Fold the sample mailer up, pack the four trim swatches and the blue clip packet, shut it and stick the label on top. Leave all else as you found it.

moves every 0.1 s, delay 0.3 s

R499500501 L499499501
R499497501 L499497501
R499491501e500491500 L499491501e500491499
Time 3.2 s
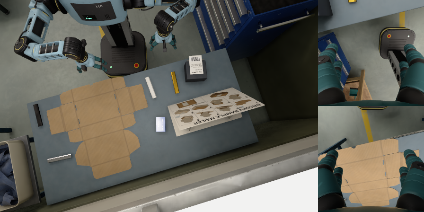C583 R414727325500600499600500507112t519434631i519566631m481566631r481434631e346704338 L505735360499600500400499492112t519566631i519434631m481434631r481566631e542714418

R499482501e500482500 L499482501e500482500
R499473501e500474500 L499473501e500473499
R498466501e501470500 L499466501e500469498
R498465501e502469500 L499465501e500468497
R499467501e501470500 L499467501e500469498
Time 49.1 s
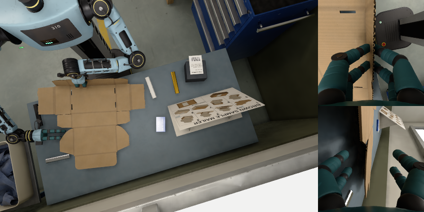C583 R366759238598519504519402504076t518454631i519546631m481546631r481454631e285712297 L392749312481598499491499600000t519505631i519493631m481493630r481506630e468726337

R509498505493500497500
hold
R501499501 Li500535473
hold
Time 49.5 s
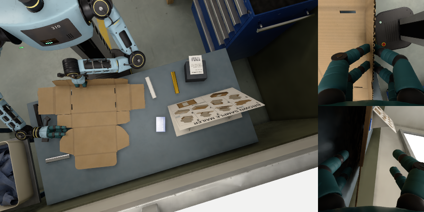C583 R373758241600509501509402519076t518454631i519546631m481546631r481454631e286716299 L392749312481598499491499600000t519505631i519493631m481493630r481506630e468726337

hold
L499505502500500499500
L498510502500500497500e498495494
L497514502500500495500e497493491
L497515502500500494500e496492489
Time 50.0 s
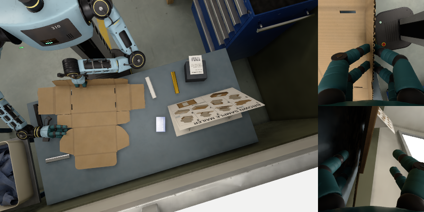C583 R373758241600509501508403521076t518454631i519546631m481546631r481454631e287716299 L392749312481598499491499600000t519505631i519493631m481493630r481506630e468726337

L497514501500500494500e495492490
Rr500501500 L497514501501500494500e494493490
L497514502501500494500e494493490
L497514502501500495500e493494490
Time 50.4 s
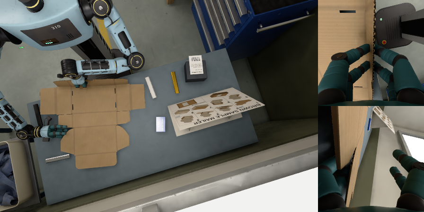C583 R373758241600509501508402521076t518454631i519546631m481546631r481453631e287716299 L391753312487599499491500600000t519505631i519493630m481493630r481506630e467724333

Rr500502500 L498510502500500496500e495495493
hold
Rr500503500
hold
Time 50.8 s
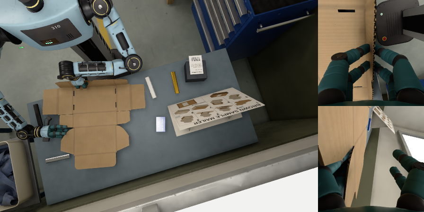C583 R373758241600509501508402521076t518454631i519546631m481546631r481453631e287716299 L390758312494600500491499600000t519505631i519493630m481493630r481506630e465722330

hold
Lt500487493i500520488m500519489r500482489
Lt500499500i500499500m500501500r500501500
Lt500502500i500498500m500498500r500502500
Lt500504500i500496500m500496500r500504500
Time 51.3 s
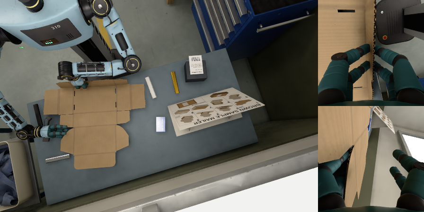C583 R373758241600509501508402521076t518454631i519546631m481546631r481454631e287716299 L390759312495600500491500600000t519506631i519492631m481493630r481506630e465721330

Lt500511500i500490500m500490500r500510500
Lt500525499i500476499m500475499r500525499
Rr500503500 Lt500529499i500473500m500473500r500529500
Lt500521500i500479500m500479500r500522500
Li500489500
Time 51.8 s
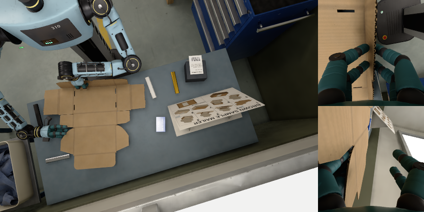C583 R373758241600509501508402521076t518454631i519546631m481546631r481454631e287716299 L390759312495600500491499600011t519513631i519486631m481486631r481513631e465721330

hold
hold
Rr500501500
Lt500511500i500488500m500488500r500512500
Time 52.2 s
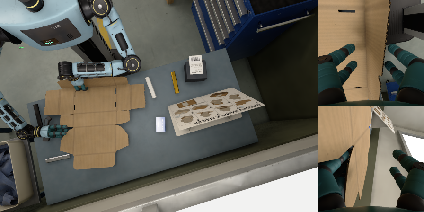C583 R373758241600509501508402521076t518454631i519546631m481546631r481455631e287716299 L390759312495600500491499600059t519538631i519463631m481463631r481537631e465721330

Lt500523500i500476500m500476500r500524500
Lt500526500i500473500m500473500r500527500
hold
Rr500500499
hold
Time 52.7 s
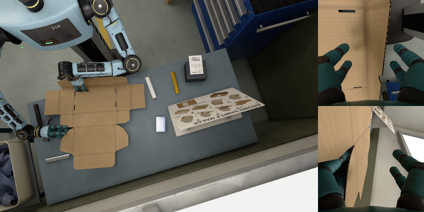C583 R373758241600509501508402521076t518454631i519546631m481546631r481455631e287716299 L390759312495600500491499600098t519558632i519444632m481444632r481556632e465721330

hold
hold
Rr500501501 L498505498501500499500e497495494
L496511494502500498500e495491489
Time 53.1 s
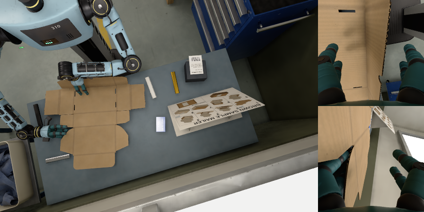C583 R373758241600509501508402521076t518454631i519546631m481546631r481454630e287716299 L390759312495600500491499600112t519566631i519434631m481434631r481566631e465721330

Rr500501501 L494515491503500497500e492491488
L494516490503500497500
L496516491
L497516492502500499500
L498516494
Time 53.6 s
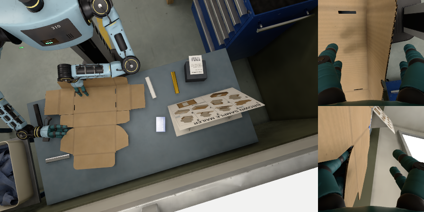C583 R373758241600509501508402521076t518454631i519546631m481546631r481453631e287716299 L388763310498600503491497600112t519566631i519434631m481434631r481566631e462719327

L498515495
L499513497
L500511499499500500500
Rr500502501 L500511500
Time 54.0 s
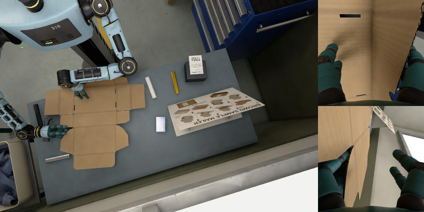C583 R373758241600509501508402521076t518454631i519546631m481546631r481453631e287716299 L387768307499600505491494599112t519566631i519434631m481434631r481566631e460720326

L500512501
L500513500t500499500r500499501
Rr500503500 L501513500m500502501
Ri500499500m500499500r500502500 L501511500i500502501
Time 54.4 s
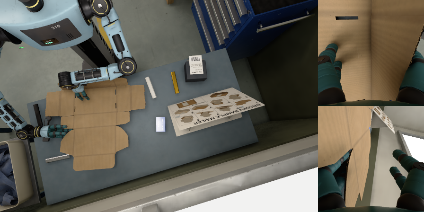C583 R373758241600509501508403521077t518453631i519546631m481546631r481453631e287716299 L386771306499600505491495599112t519567631i519433631m481433631r481567631e460721327

Rt500507501i500493500m500493500r500506500 Lm500503501r500499500
Rt500512501i500486500m500487500r500512500 Li500503501m500504501r500499500
Rt500515500i500482499m500483499r500517500 Li500504502r500499500
Rt500511500i500490500m500490500r500511500 Lm500505502
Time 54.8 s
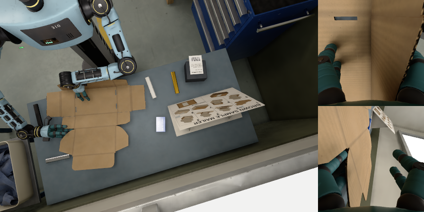C583 R373758241600509501508403521080t518450631i519546631m481545631r481453631e287716299 L386773306500600502491498600112t519566631i519432630m481432630r481566631e460721328

Rt500509499i500495499m500495499
Rt500505500i500502500m500502500r500499500 Li500505502
Rt500503500i500504500m500505500r500496500 Lm500506503
R501497502497499498500t500501500i500502500m500502500r500498500 L501507501i500506502
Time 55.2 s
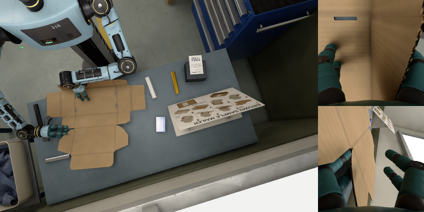C583 R373758241600509501508403521056t519459631i519531631m481531631r481464632e287716299 L386774306499600501491499600112t519566631i519432630m481432630r481565631e460721328

R504493505491497495500t500501500i500499500m500498500r500501500 L501508501t500501500r500501500
R505490508487496493500t500499500i500500501m500499500r500499500 L501509501m500506503
R506490509487495493500t500498500i500502500m500502500r500498500 L501510501m500507503
R506492511488494494500t500491500i500515500m500515500r500490500 L501510502i500507503
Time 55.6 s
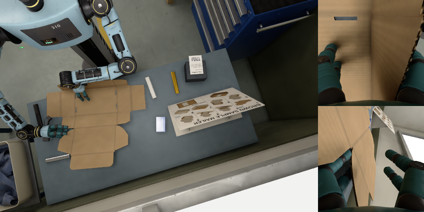C583 R373758241600508502507403522060t519457631i519533631m481534631r481461632e287716299 L386774306500600501491499600112t519566631i519433630m481432630r481565631e460721328

R505494511489494494500t500489500i500517500m500518500r500488499 Lm500508503r500500499
R505495513488493494500t500491500m500515500r500489499
R504495515485491494500t499494500 Lt500499500i500508503m500509503
R504494518483489494500t499500501i500498500m500498500r500501501 Li500509503m500510503
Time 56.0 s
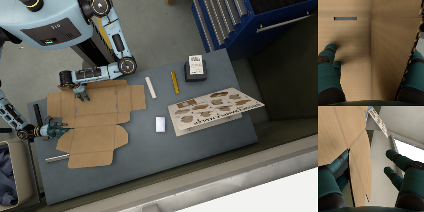C583 R374755244600501506499407536074t519449631i519539631m481539631r481454632e288718300 L386774306500600500490500600112t519567631i519432630m481432630r481566631e460721328

R504493520481487495500t500511502i500486500m500486500r500517502
R504493521481487496500t500523502i500471498m500471498r500535501
R503494522482488497500t501533500i500459491m500458491r500550495 Li500509504m500510504
R502494521483489498500t500526499i500468492m500468492r500539495 Lr500500501
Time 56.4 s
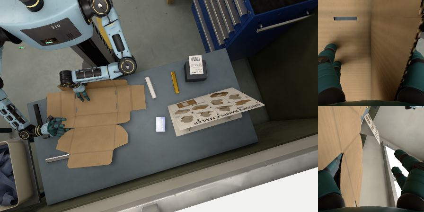C583 R375753249599497516489415551091t518440631i519548631m481548631r481441630e290719299 L386774306500600499490501600112t519566631i519432630m481432630r481566630e460721328

R501494520484491500500t500520496m500479493r500523494 Lt500501500i500510504m500511504
R500495519484493501500t500516496i500491499m500491499r500508498
R501495519485495501500t500512497i500499502m500499502r500498501
R500496520484496501500t500507499i500504504m500504504r499492503 Li500511504m500512504
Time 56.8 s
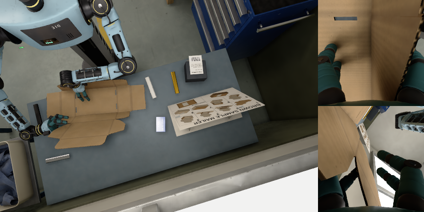C583 R376751256595498530478428566026t518468632i519510625m481510625r481483629e289718299 L386774306500600499490501600112t519566631i519432630m481432630r481566631e460721328

R500497521484497501500t500504500i500507504m500506504r500496502 Lt500499500r500499500
R499498517486498500500t501502500i500507503m500506502r500496501 Lm500512505
R500499511t501501501i500507503m499505502r500497501 Li500511504
Rt500501500m500504501r500496501
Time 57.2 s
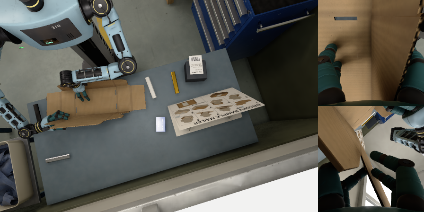C583 R376750262594505534475441577018t518474630i519508627m481509627r481483629e284715301 L386774306499600499490501600112t519567631i519433631m481433630r481566631e460721328

Rt500501500i500504501m500503501 Li500512504m500513504
R501500501i500503501m500504501r500497501 Lm500513504
Rt500501500 Lm500513504r500501500
Ri500502500m500503501r500498500 Lm500513504
